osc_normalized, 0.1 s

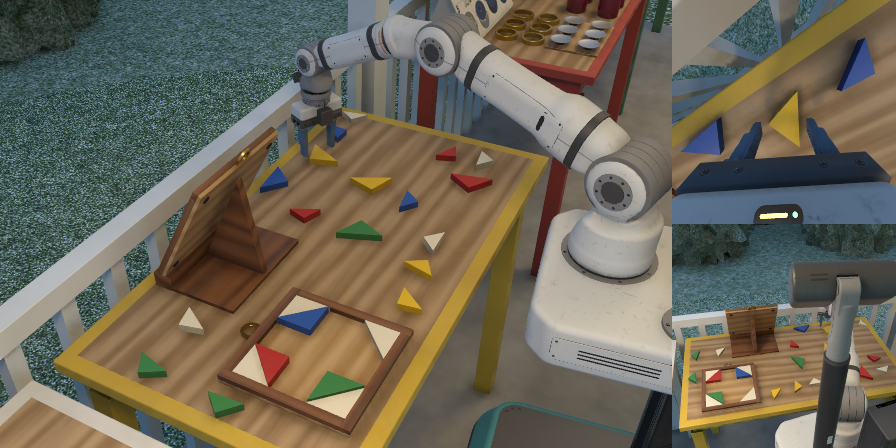R 733 -285 40, 0 0 -100, -57 -82 0, 63. Base. Camera 142 1140 960, 29 -75 -60, -94 -35 -1

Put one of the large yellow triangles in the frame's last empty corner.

[-0.001, 0.005, -0.010, 0.000, 0.000, 0.000, -0.21, 0.000, 0.000, 0.000]
